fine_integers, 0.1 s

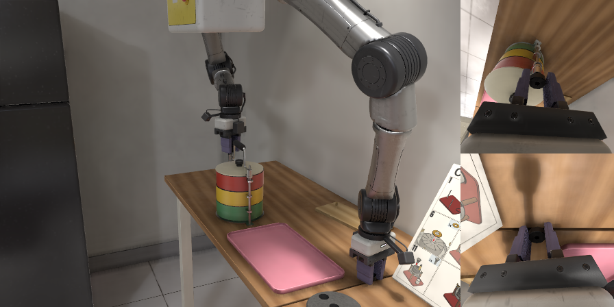R 214 -449 16, 0 0 -100, -98 -19 0, 26. L 94 111 197, -1 0 -100, 93 36 0, 26. Base. Camera -414 -1140 562, 36 89 -27, 93 -38 -1
21383,-44925,1551,24200,-20010,-71,2597,9382,11126,19661,-17749,-25855,16,2578,0,0,0

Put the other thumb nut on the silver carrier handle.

21457,-44931,1649,24198,-20006,-57,0,9514,11175,19667,-17743,-25875,-18,0,2,-2,0
